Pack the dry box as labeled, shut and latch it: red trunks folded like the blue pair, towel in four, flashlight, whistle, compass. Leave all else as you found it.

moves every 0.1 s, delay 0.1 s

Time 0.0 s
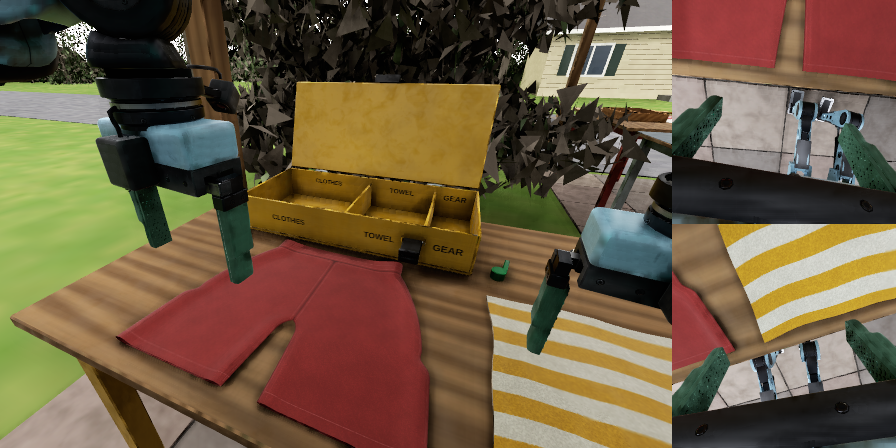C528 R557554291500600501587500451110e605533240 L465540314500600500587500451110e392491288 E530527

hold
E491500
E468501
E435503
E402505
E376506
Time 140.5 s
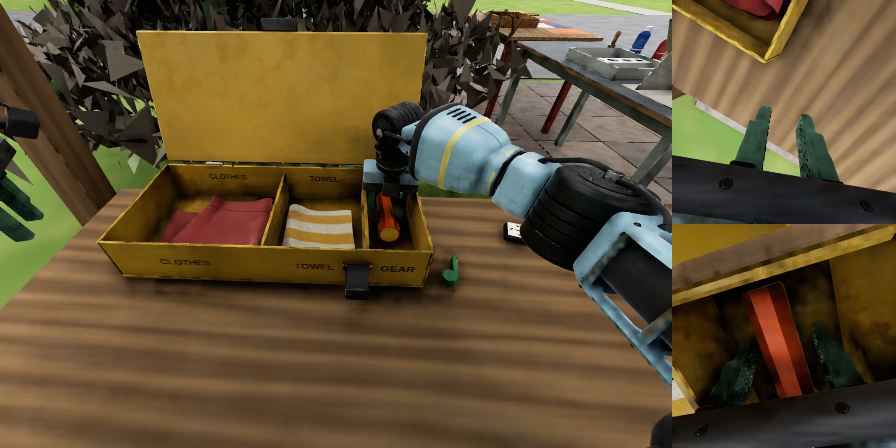C542 R526609383501600507600500491053e568553315 L394568327495598517524517405025e373537247 E486542

hold
hold
hold
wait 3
R500496500
R500490499
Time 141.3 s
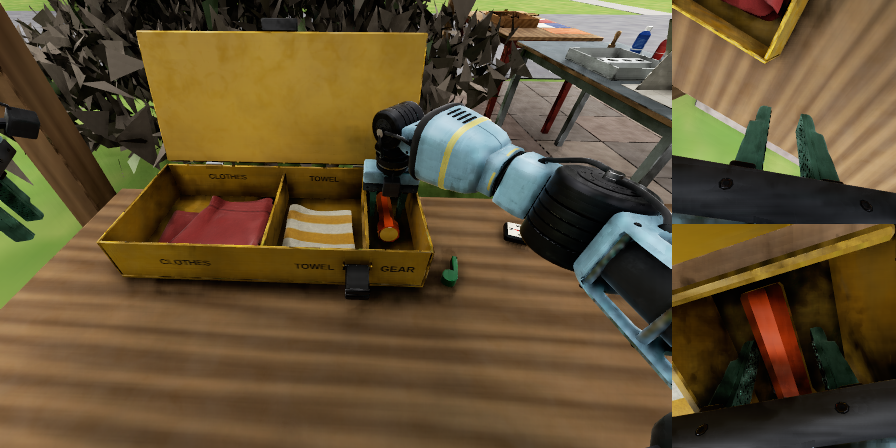C542 R526609383501600507600500491049e568553315 L394568327495598517524517405025e373537247 E486542

R500482499
R500476500
R500469500
R501462499
R501459499
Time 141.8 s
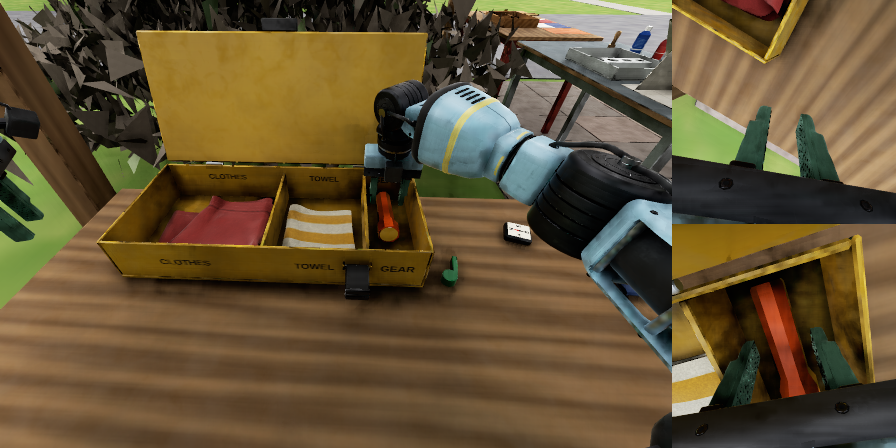C542 R526598383500600507600500491049e569547315 L394568327495598517524517405025e373537247 E486542

R501459498
R505464491499501501500
R511469483499501502503
R516479475499502503500
R519488469499503504500
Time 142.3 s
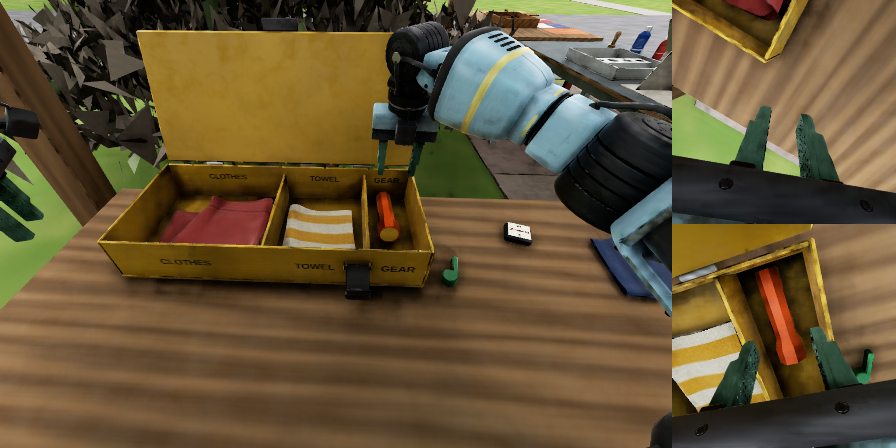C542 R529578379499600507600501491050e575538315 L394568327496598517524517405025e373537247 E486542

R521496466499503504496
R521499465499503504495
R521500465498503504500
R521501465498504504500
R521501464498504503500
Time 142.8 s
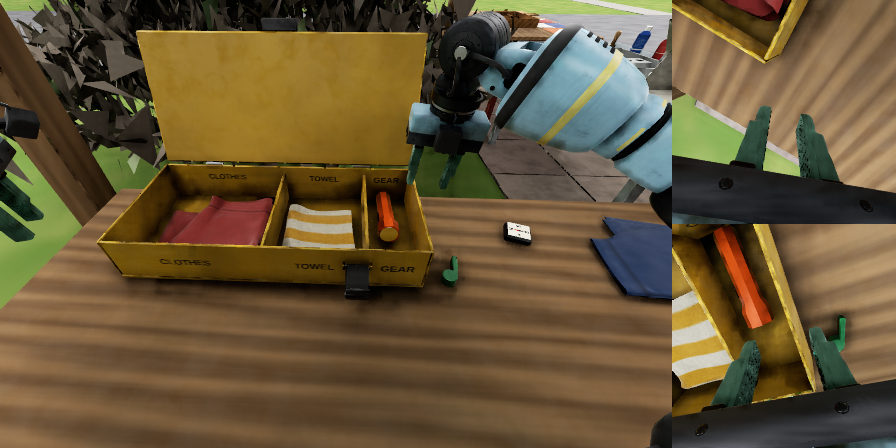C542 R540574361493600506599508485047e599541308 L394568327496598517524517405025e373537247 E486542

R520502465498503504500
R520506466498503504500
R518512468499503504503
R513523475499502503500
R507533483499501502496
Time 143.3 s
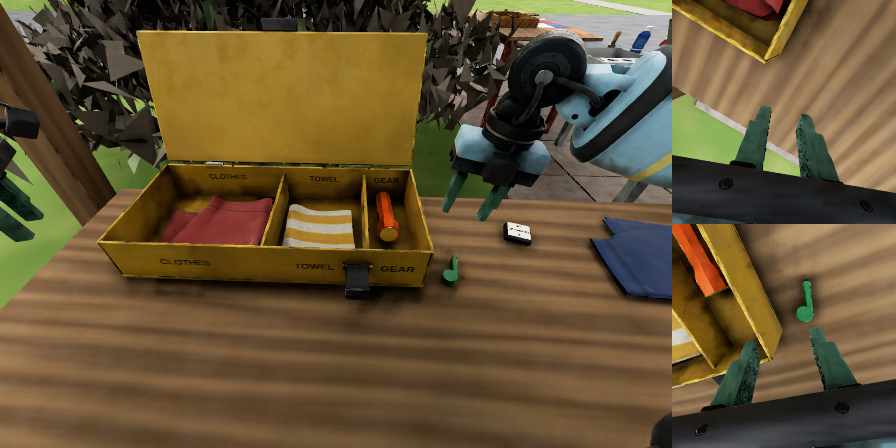C542 R551577343486599505597515479050e618545296 L394568327496598517524517405025e373537247 E486542

R502539492e509510490
R499541497e504510495
R497542500e501512498
R497541500
R497534500
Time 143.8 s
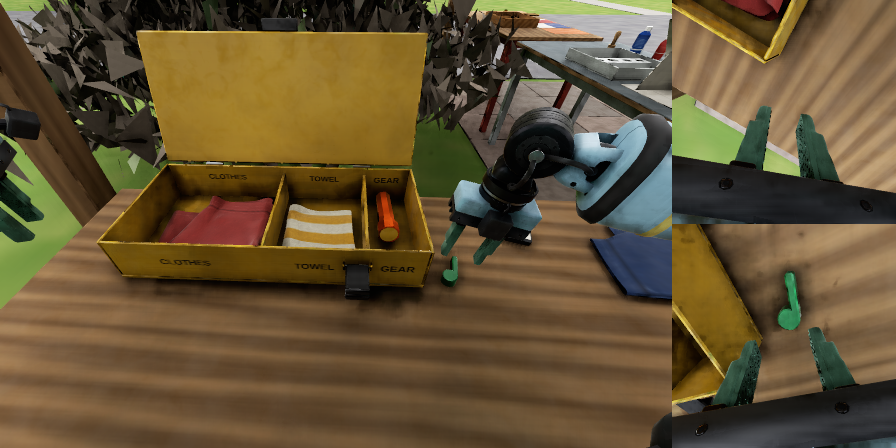C542 R552597338485599504596516478046e623551291 L394569327495598517524517405025e373537247 E486542

R498528500
R499520500
R499512500
R499505500
hold
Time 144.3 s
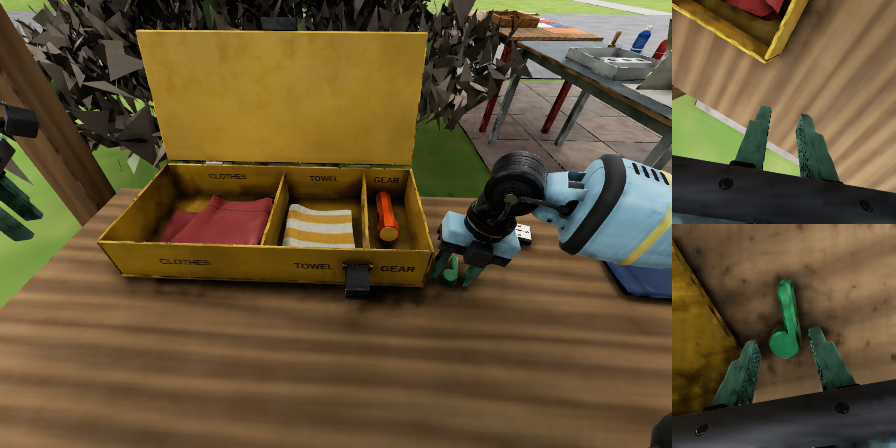C542 R551610338485599504596516478046e622556291 L394568327495598517524517405025e373537247 E486542

hold
R500500500500500500484
hold
hold
hold
R500500500500500500485
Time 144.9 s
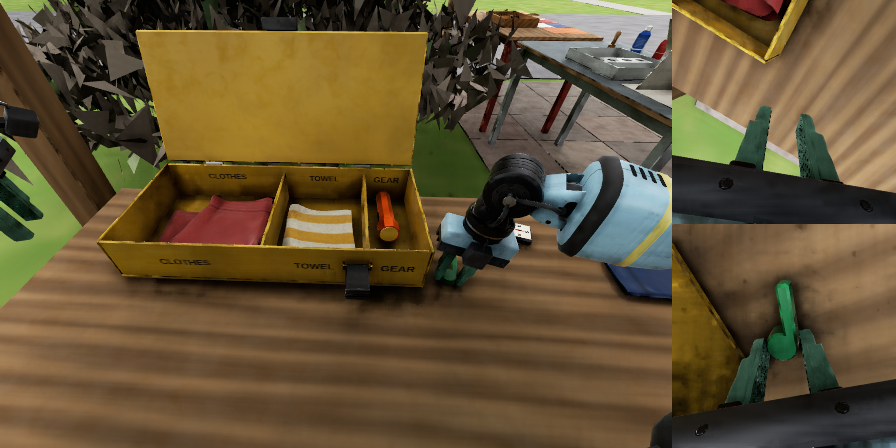C542 R551611338485599504596516478030e622556291 L394568327495598517524517405025e373537247 E486542

hold
R500500500500500500490
R500501500500500500490
R500501500500500500490
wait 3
R500497500500501500500
R501492500
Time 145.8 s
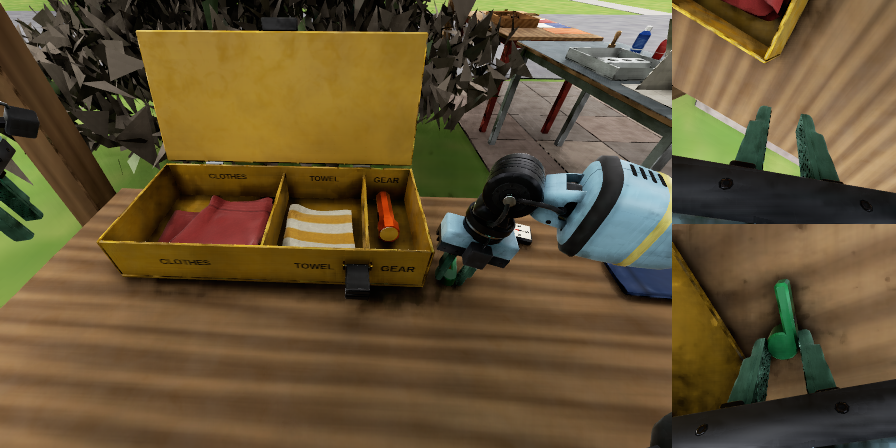C542 R551611338485599504596516478028e622556291 L394568327495598517524517405025e373537247 E486542

R501484500500502500500
R502478500499503499500
R502471500499504499500
R502466500500504499500
R502464499500505499500
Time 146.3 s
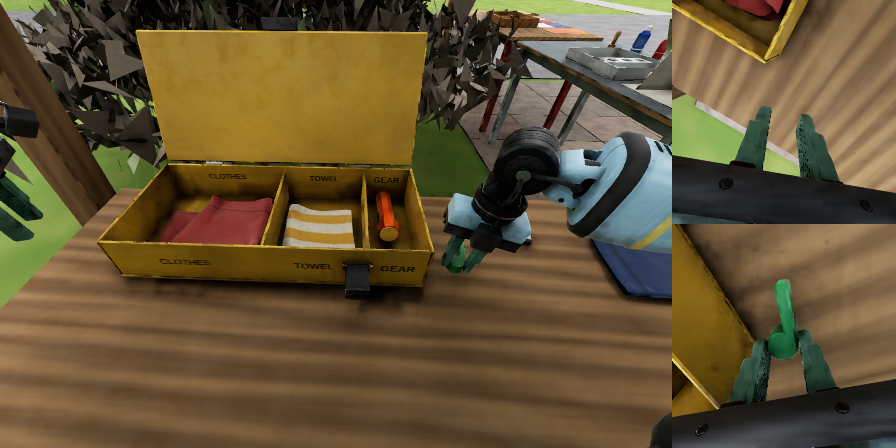C542 R552599338486599505595515472028e622553291 L394568327495598517524517405025e373537247 E486542

R502464499499505498500e498485504
R498467500499508498500
R494471502499512499500
R490480503498515499500
R487488504498516499500
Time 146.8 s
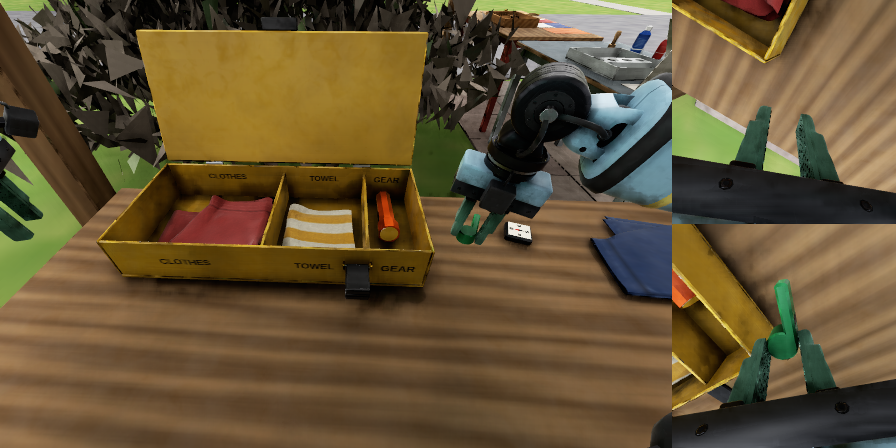C542 R551583338489599505591512460028e620546294 L394568327495598517524517405025e373537247 E486542

R486494504499517499500
R485496504499517499500
R484498504498517499500
R484500505499517499500
R485500505499517499500
